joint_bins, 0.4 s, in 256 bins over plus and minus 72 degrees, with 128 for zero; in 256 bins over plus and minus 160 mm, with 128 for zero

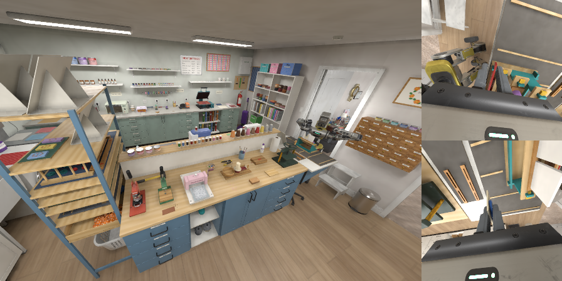R joints 126 13 -103 51 -53 95 -30, 535 -66 296, 11 24 -97, -94 34 -2, 7. L joints 138 56 -100 126 -50 99 -39, 280 197 212, -2 0 -100, 94 -34 -2, 20. Torso joints 356. Base. Camera 2900 254 1199, -62 -61 -49, -72 69 5

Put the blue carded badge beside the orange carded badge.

143 133 135 157 136 127 155 0 128 128 128 128 128 128 128 46 128 128 128 128
